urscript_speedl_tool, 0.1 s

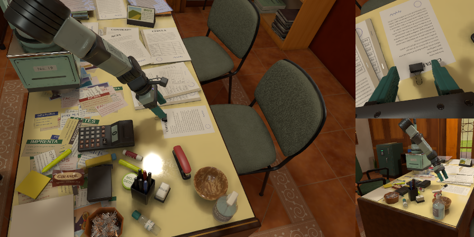R 9 753 639, 55 84 2, 3 0 -100, 61. Camera 821, 7 78 62, 100 -10 0

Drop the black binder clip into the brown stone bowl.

speedl(in_tool([-0.033, -0.004, 0.113, 0.00, 0.00, 0.00]), a=5)
rq_move(90)
